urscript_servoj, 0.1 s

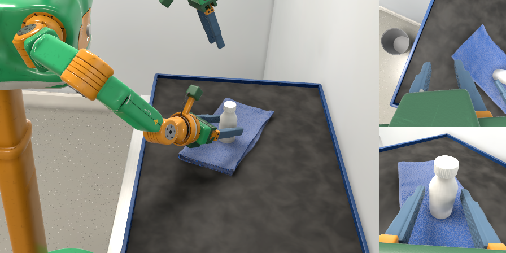R joints -66 129 22 98 72 30 -159, 481 -141 49, 62 68 -38, 74 -67 0, 56. L joints 124 20 -106 88 -78 80 -86, 446 64 159, 38 1 -93, 45 -88 18, 36. Torso joints 850. Camera 407 -1184 787, -1 81 -58, 100 4 5
servoj([-1.1569, 2.2462, 0.3812, 1.7077, 1.2581, 0.5286, -2.7746]) # right
rq_move(77) # right
servoj([2.1724, 0.3446, -1.8430, 1.5349, -1.3621, 1.3877, -1.4961]) # left
rq_move(141) # left
set_torso([0.850])

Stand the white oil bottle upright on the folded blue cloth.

servoj([-1.1588, 2.2453, 0.3848, 1.7110, 1.2622, 0.5257, -2.7798]) # right
rq_move(0) # right
servoj([2.1732, 0.3451, -1.8426, 1.5370, -1.3617, 1.3878, -1.4946]) # left
